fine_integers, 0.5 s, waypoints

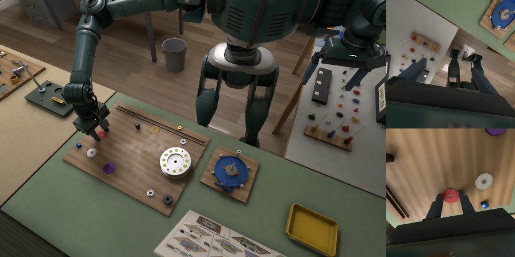R 428 -481 20, 0 0 -100, 97 -26 0, 38. L 279 221 276, 0 0 -100, 0 -100 0, 110. Base. Camera 802 -73 681, -58 -10 -81, -19 98 2
42794,-48050,1995,24919,19108,-41,3805,27869,22148,27643,-31414,-8,-12,11000,0,0,0

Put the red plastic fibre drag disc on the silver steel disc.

43371,-42265,4919,24920,19112,-38,2702,27871,22171,27634,-31414,-8,-12,11000,-18,1,0
